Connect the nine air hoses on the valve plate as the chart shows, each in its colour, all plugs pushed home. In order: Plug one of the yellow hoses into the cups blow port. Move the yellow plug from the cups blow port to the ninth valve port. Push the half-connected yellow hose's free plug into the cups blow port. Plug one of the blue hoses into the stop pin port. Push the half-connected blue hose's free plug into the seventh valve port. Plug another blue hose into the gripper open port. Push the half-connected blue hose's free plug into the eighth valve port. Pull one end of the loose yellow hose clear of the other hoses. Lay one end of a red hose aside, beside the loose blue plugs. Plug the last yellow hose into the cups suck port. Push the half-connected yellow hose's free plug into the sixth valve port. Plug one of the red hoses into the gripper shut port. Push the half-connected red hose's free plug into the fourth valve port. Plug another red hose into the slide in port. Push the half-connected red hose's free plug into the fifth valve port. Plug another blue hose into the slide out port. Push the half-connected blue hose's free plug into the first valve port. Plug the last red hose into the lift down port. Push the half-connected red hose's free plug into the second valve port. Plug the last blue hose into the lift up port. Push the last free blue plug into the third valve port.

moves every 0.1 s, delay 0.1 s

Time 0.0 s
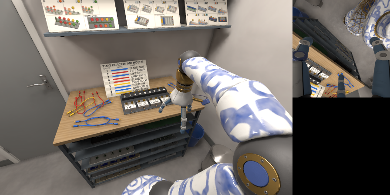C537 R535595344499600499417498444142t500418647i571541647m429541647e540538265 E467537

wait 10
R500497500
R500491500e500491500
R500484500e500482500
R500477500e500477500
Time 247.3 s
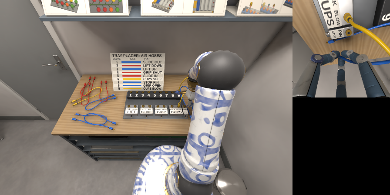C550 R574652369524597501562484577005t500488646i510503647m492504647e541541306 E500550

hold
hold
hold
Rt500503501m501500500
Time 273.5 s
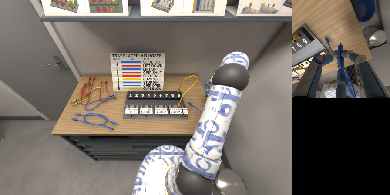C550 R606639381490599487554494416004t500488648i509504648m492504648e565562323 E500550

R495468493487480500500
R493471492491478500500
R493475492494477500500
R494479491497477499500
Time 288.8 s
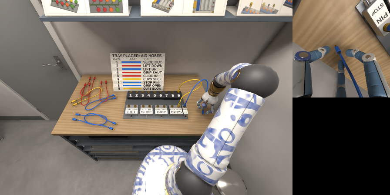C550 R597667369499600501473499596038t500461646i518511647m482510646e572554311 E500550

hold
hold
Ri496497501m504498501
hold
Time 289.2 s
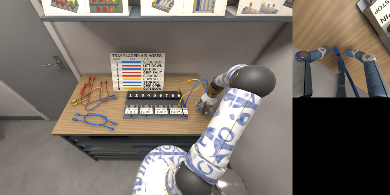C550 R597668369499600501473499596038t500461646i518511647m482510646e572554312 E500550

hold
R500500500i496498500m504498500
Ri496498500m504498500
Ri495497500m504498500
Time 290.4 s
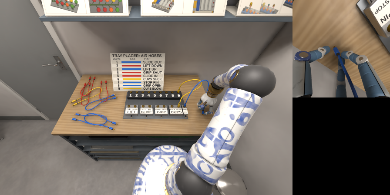C550 R597668369499600501473499596022t500461646i507504647m492504647e572554312 E500550

R504493494490509498500
R503494496492507499500
hold
R501500499499500500500
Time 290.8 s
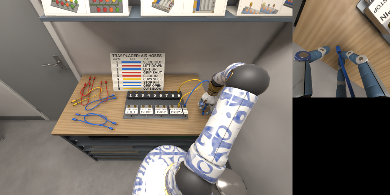C550 R598666367500600492482508598022t500461646i507504647m492504647e570556314 E500550

hold
hold
Rt500509501
Rt500504503
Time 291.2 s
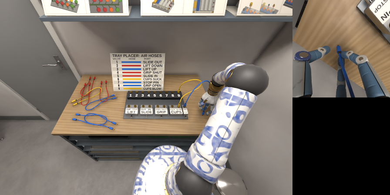C550 R598666367501600491481509598021t500461646i507504647m492504647e570556314 E500550

Rt500504503
Rt500505502
Rt500506501
Rt500508501
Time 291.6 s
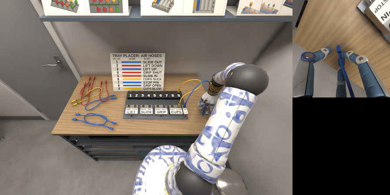C550 R598666367501600491481509598017t500468650i507504647m492504647e570556314 E500550

Rt500508500
Rt500510499
Rt500511498
Rt500511498
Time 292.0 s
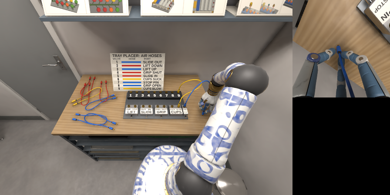C550 R598666367501600491481509598010t500479649i507504647m492504647e570556314 E500550

Rt500510498
Rt500506498
R500496500
R500478501t500504498
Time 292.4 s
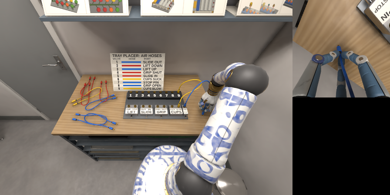C550 R598666367501600491481509598004t500487648i507505647m493505647e570556314 E500550

R500461502
R499469501
R500488500t500503499
hold
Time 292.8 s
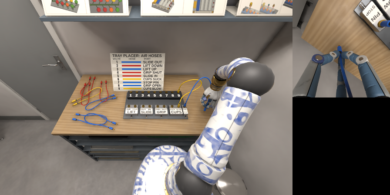C550 R598655368501600492481508598004t500487648i507505647m493505647e568551311 E500550

hold
hold
R491484491506501500500
R483468482512502500500
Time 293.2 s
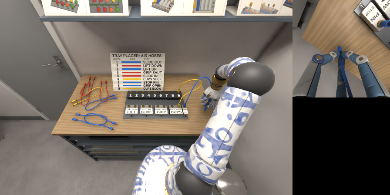C550 R598655367501600492481508598004t500487648i507505647m493505647e567549308 E500550

R476460477514504499500
R472463480512506499500
R468468483509509500500
R465471484506512500500t500504498
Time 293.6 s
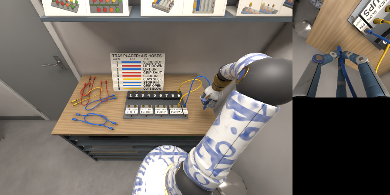C550 R587639360503599511488489599005t500487648i507505647m493505647e554535288 E500550

R463475489502517501500t500506497
R462479496500520501500t500509495
R464484501499522501500t500511494
R467488504499523501500t500513493
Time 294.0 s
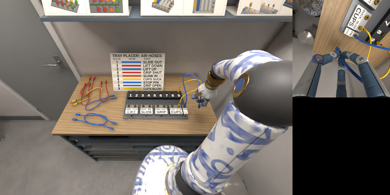C550 R572629356506599514513485598004t500488647i508506647m493505647e545531279 E500550

R471492508499523501500t500514493
R475495510499523501500
R479497511500524501500t500506497
R481497511500524501500t500501499
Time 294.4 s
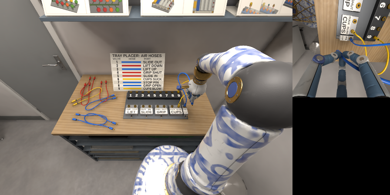C550 R561626360509599510546487588004t500491646i509507648m494507646e543531281 E500550

R480498511500523500500t500499500m499495500
R480499514500523500500m500496500
R480500515500523500500t500501500m500497500
R482501515500523500500t500503499m500498500
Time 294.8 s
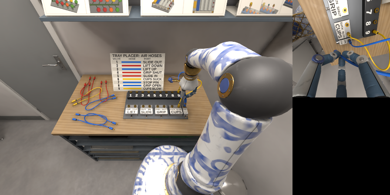C550 R553625366512599506573487567005t500488647i509506648m493506647e542533287 E500550

R483502518501523500500t500505499e501507520
R485504521501524500500t500506498
R487507523501524500500t500507498
R487509525501523500500t500503499
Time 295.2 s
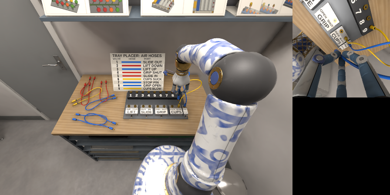C550 R547627374514599502591486538004t500490647i509506648m493506647e542536297 E500550

R488508525500523500500t500503498
R489508525500522500500
R492507522501518500500t500503496
R494505516501513500500
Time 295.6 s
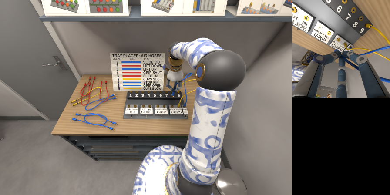C550 R543630384514599497599486507005t500489647i509506648m493506647e540543309 E500550

R497502508501507499500t500505496
Rt500506497
Rt500507498
R500499499500500500500t500507500
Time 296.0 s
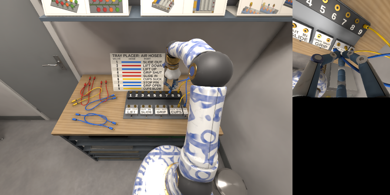C550 R542631387514599496599486498005t500489646i509506648m493506647e539544311 E500550

R500500500
Rt500504500
Rt500500499
Rt500499499
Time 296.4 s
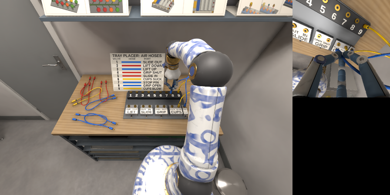C550 R542631387514599496599486498005t500492647i509508649m492507648e539544311 E500550

hold
hold
hold
Rt500502499
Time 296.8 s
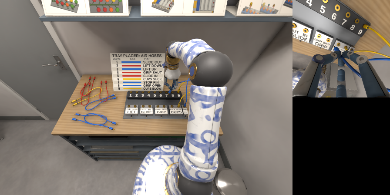C550 R542631387514599496599486498005t500489647i509507648m491505647e539544311 E500550

hold
hold
Rt500501499
Rt500501500
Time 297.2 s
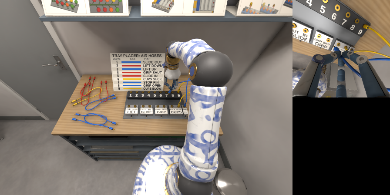C550 R542631387514599496599486498005t500489647i509507648m491505647e539544311 E500550

hold
hold
hold
hold
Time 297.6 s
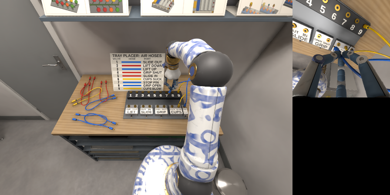C550 R542631387514599496599486498005t500489647i509506648m491505647e539544311 E500550

hold
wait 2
R499506510503505493500
R498513521507510486500
R497517528509513484500
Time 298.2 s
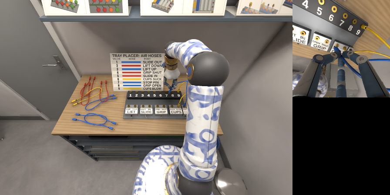C550 R542634391523597499597477490005t500489647i509506648m491505648e536547314 E500550

R497518530510513484500t500502499
R498519534508515487500
R497520537506516490500t500503498
R499518533504514494500t500504497
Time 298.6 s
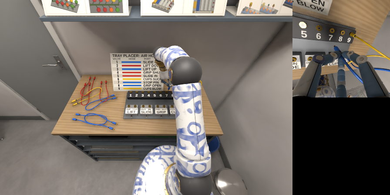C550 R541641405541591501586462467005t500489647i509506648m491505647e527559326 E500550

R499513523502511497500t500505497
R500506512501506499500
Rt500506498
Rt500507498
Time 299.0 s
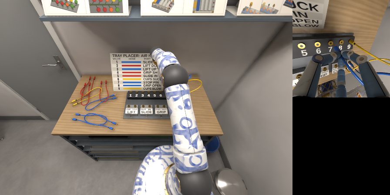C550 R541645411543590498582460458005t500490646i509506648m491505647e525568333 E500550

hold
R500500500t500504499
Rt500501499
hold
